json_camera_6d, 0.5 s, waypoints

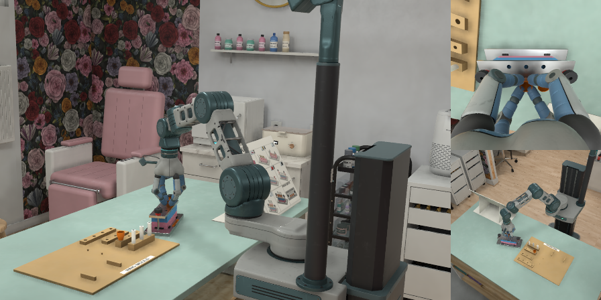R -199 178 2002, -3 98 20, 80 -10 59, 15, tips 0 -17 155, 18 0 156, 0 17 155, -16 0 156. Base. Camera 1522, 3 -98 -20
{"arm": {"position": [-0.199, 0.178, 2.002], "rotation": [-0.594, -0.176, 0.785, 0.804, -0.097, 0.586], "gripper": 0.015, "thumb": [0.000, -0.017, 0.155], "index": [0.018, 0.000, 0.156], "middle": [0.000, 0.017, 0.155], "ring": [-0.016, 0.000, 0.156]}, "base": [0.000, 0.000, 0.000]}

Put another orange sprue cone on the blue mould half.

{"arm": {"position": [-0.199, 0.178, 2.002], "rotation": [-0.594, -0.178, 0.785, 0.804, -0.097, 0.586], "gripper": 0.005, "thumb": [0.000, -0.018, 0.156], "index": [0.018, 0.000, 0.157], "middle": [0.000, 0.017, 0.156], "ring": [-0.017, 0.000, 0.157]}, "base": [0.000, 0.000, 0.000]}
